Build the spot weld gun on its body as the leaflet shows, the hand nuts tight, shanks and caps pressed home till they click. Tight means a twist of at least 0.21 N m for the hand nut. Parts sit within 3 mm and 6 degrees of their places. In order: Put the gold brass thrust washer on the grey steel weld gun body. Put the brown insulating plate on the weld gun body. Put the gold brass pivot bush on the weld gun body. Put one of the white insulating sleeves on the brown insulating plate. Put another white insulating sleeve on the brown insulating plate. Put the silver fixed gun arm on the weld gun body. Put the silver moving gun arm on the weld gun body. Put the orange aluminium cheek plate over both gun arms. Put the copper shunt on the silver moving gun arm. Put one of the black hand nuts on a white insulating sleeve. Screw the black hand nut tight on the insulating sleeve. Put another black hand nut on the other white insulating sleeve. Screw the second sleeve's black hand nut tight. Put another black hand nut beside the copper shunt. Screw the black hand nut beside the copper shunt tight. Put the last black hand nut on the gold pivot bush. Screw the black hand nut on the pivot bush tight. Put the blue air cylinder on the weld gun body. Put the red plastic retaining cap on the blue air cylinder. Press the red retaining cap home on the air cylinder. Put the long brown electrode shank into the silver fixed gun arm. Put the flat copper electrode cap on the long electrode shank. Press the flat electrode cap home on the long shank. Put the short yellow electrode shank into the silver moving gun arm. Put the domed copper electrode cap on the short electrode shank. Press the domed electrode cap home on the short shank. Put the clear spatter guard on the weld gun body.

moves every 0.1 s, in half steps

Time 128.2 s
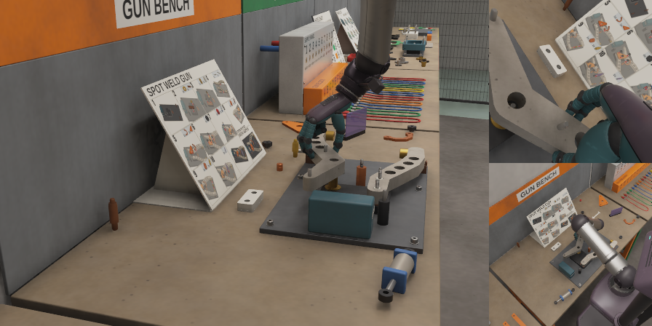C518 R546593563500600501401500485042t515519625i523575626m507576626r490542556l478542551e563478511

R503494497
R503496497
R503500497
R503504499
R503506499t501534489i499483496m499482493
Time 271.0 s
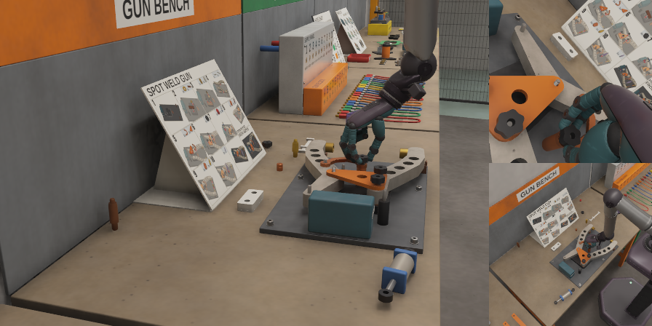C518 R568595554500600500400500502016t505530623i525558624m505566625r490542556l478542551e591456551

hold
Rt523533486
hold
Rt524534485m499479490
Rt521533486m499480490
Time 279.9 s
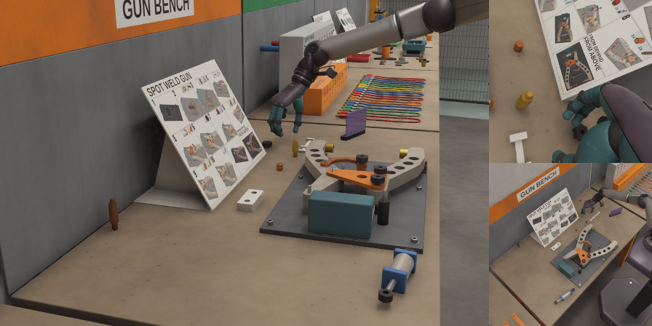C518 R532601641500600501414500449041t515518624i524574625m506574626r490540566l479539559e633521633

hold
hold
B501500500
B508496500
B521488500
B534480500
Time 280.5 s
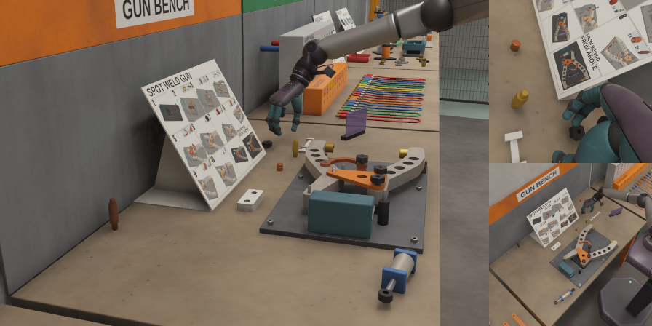C518 R531601642500600501414500449041t515518624i524574625m506574626r490540566l479539559e630521636

B542475500
B543474500
B538477500
B528484500
B514492500
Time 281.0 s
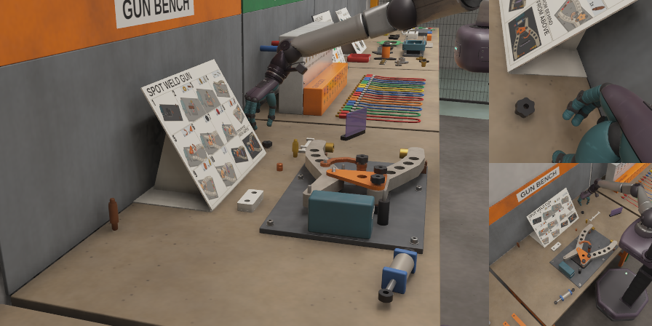C518 R513602663500600500414500449041t515518624i524574625m506574626r490540566l479539559e615521655

hold
hold
hold
hold
R498502499
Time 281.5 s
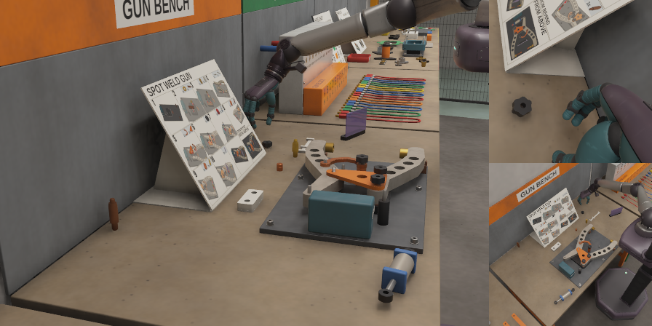C518 R513601663500600500414500449041t515518624i524574625m506574626r490540566l479539559e615521655

hold
hold
hold
hold
R503484493
R505472483
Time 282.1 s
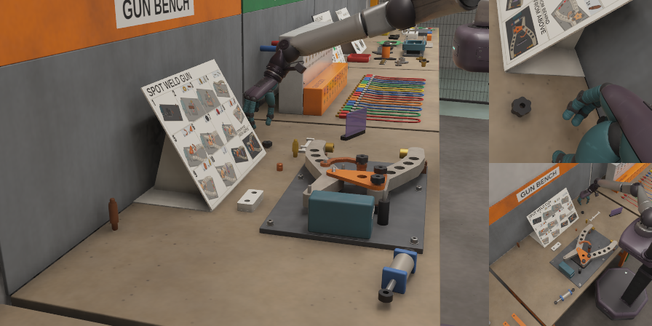C518 R513601663500600500414500449041t515518624i524574625m506574626r490540566l479539559e615520655

R511470459500498500500
R519478438
R522488420
R524494416500498500500
R520508430e521498507
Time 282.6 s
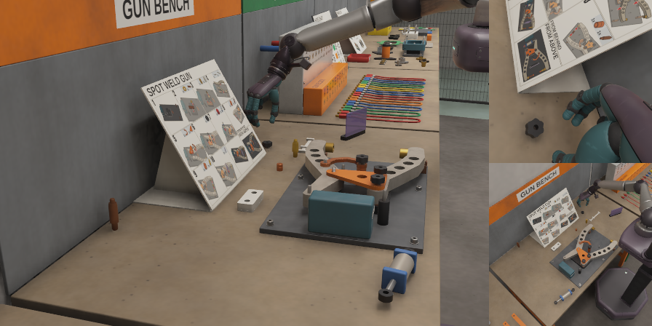C518 R516597652500600501415501448041t515518624i524574625m506574626r490540566l479539559e620515659

R515520452e513512501
R509522474497498501500e505516498
Re499510497
hold
R502500496500500500500
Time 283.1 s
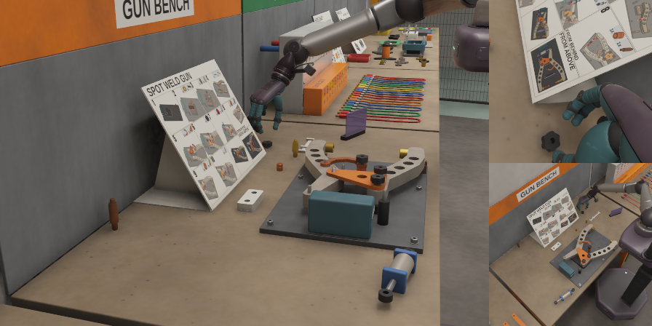C518 R518600646500600500415500447041t515518624i524574625m506574626r490540566l479539559e622516659

hold
hold
R500518500
R500534500
R500542500
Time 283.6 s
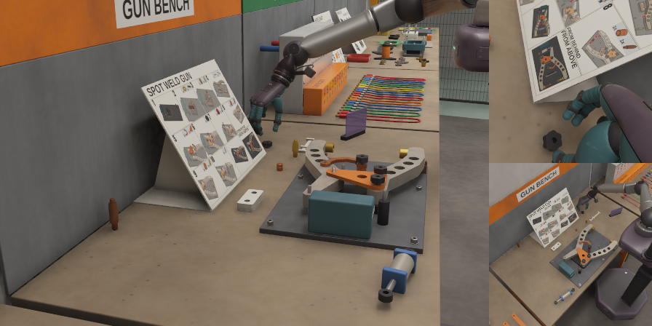C518 R518603646500600500415500447041t515518624i524574625m506574626r490540566l479539559e621517659

R500536500
R502538501502500501500
R503540499
R503530499
hold
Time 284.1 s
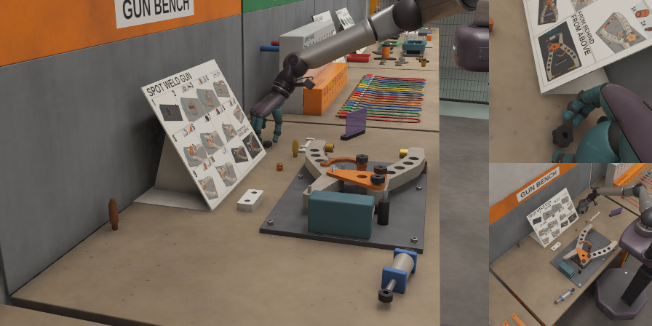C518 R517610646500600500415500447041t515518624i524574625m506574626r490540566l479539559e619522657

hold
hold
hold
R501500498t500505500i500495500m500494500
R501502498
Ri500495500m500494500
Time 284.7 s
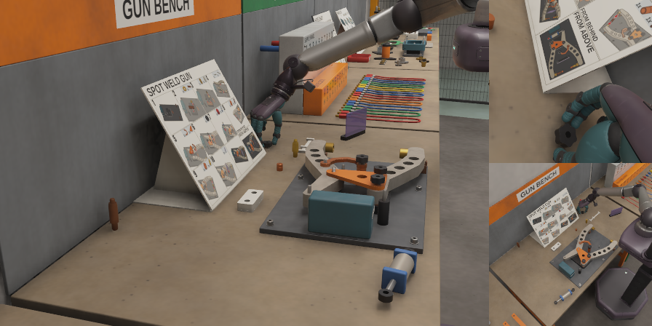C518 R517612646500600500415500447032t515522624i524570625m506569626r490540566l479539559e619523656

Rt500504500i500495500m500494500
Rt500504500i500495500m500494500
Ri500495500m500494500
Rt500504500i500494500m500494500
Rt499499500i500494500m500499499
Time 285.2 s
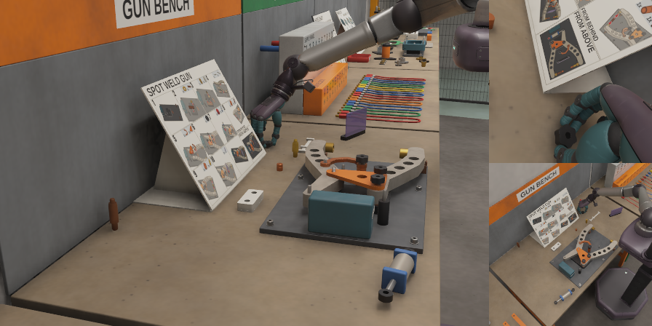C518 R517612646500600500415500447023t515525625i524564626m506562626r490540566l479539559e619523656

Rt500503499i500498499m500497498
Rt501511497i499497498m500495497r500500498l500500499
Rt502518496i499495498m500493498r500500497l501500497
Rt501514497i499495499m500495499
Rm500494498r500500497l501501497
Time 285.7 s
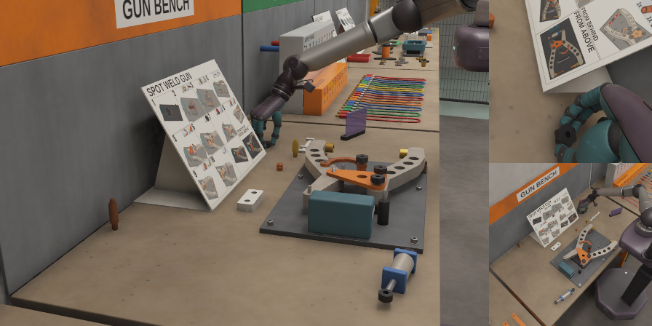C518 R517612646500600500415500447021t515527624i524564626m507562626r490540563l479539557e619523656

Ri498493498r500500497l501500497
R503494499m499493497
R503472499r500500497l500500498e504488506
R502448495500498500500t501513497l500500498e510474511
R507434479500490500500r500501497
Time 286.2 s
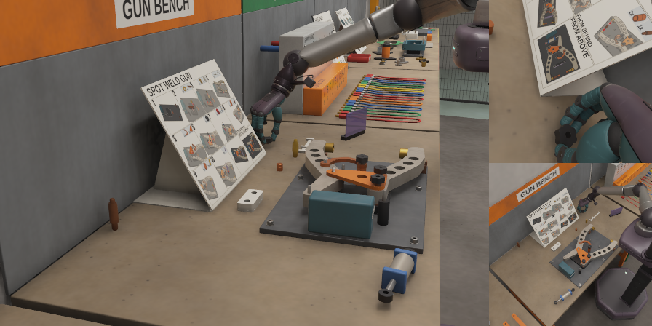C518 R518607645500600500415500447021t515527624i523564626m506562625r490540559l479539553e620521657

R513436460500482500500t501514496l500501498
R522448435500470500500i499492498
R526462415499460497500r499501498
R530472402498454499500l500501499
R533478396498450499500e488498497
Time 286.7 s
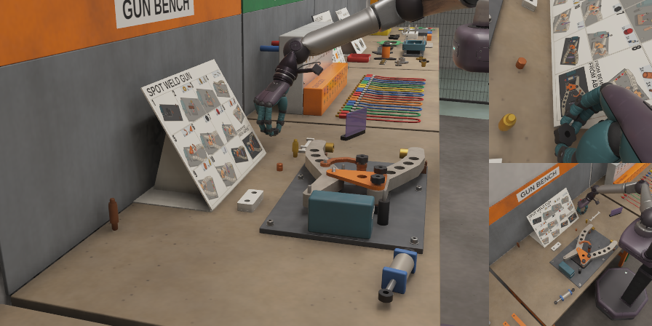C518 R522598631500600500430500428020t515527624i523564626m506561625r490541556l478541551e621515659

R533480395500450500500i499492497r500502499l500501499e491502496
R533480396500450500500
R533482395500450500500
R533480396498450499500
R533480395498450499500
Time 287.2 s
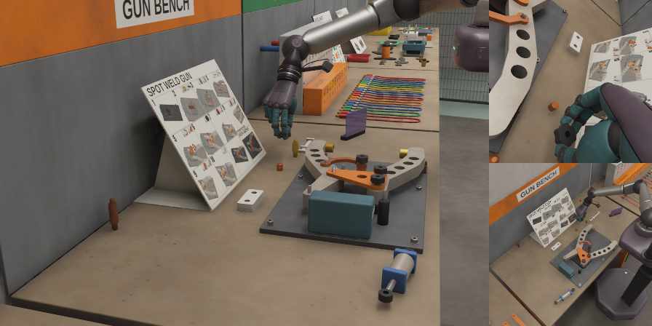C518 R528595611500600500459500409020t515527624i524564625m506561625r490543556l478542551e618515658

R533480395498450499500e463498486
R535480395500450500500e462502483
R535480395500450500500e454500480
R534482397500450500500e450500476
R533482396498450499500
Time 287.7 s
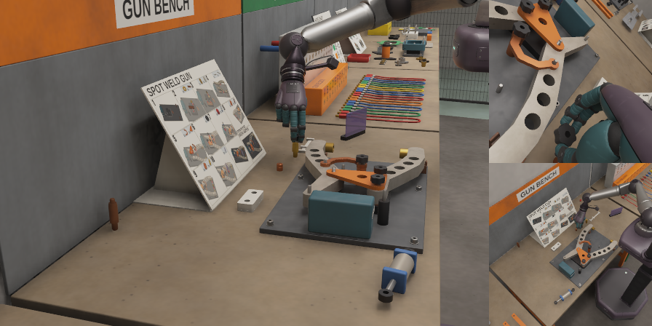C518 R535591590500600500493500400020t515527624i524564625m506561625r490543556l478542551e610514655

R533482396498450499500
R535480395499450497500
R535480395500450500500
R533480395500450500500e434498456
R533480396500450500500e432500450
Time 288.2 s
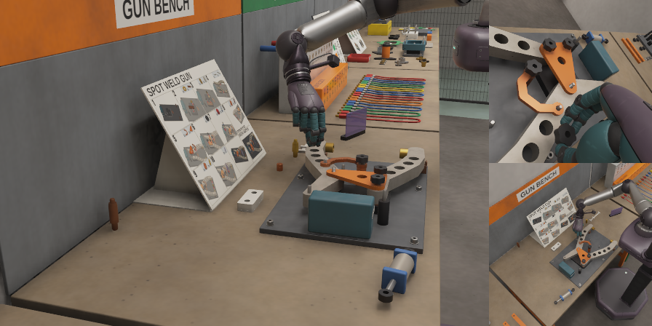C518 R541588569500600500527500404020t515527624i524564625m506561625r490543556l478542551e598512648

R533480396498450499500e432500446
R534480397498450499500e429500438
R534482399498450499500e431498434
R532492407500454500500e436504432
R527504420500462500500
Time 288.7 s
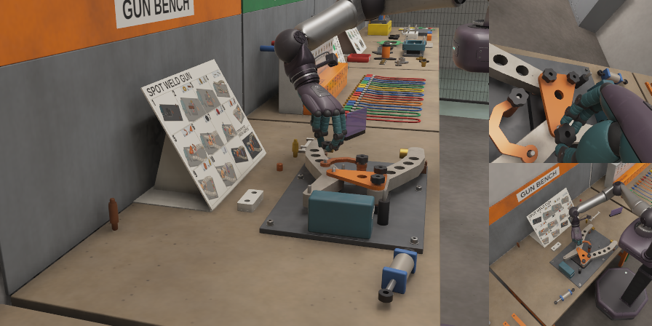C518 R547585549501600500558499418020t515527624i524564625m506561625r490543556l478542551e584512636

R521524443500472500500
R515538465
R509534484500492500500
hold
hold
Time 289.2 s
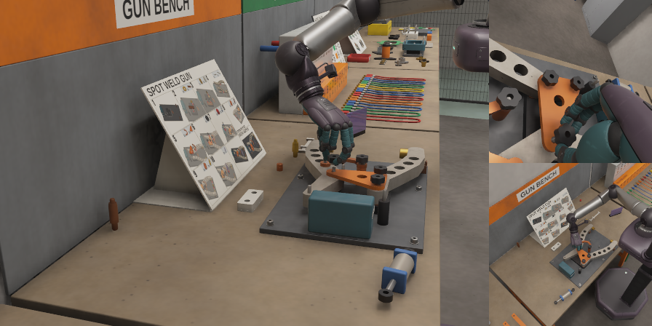C518 R549590543501600500566499424020t515527624i524564625m506561625r490543556l478542551e579515629

hold
Rt500513497m500495499
hold
hold
hold
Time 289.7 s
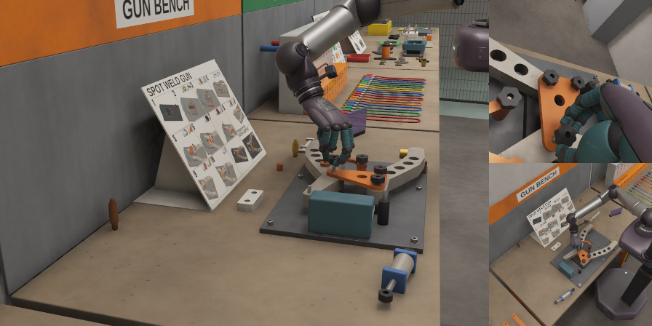C518 R549590543501600500566499425020t514527624i524563625m506561626r490543556l478542551e579515629

R503500503
hold
hold
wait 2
R503498503492498503500
R505496504486498502500
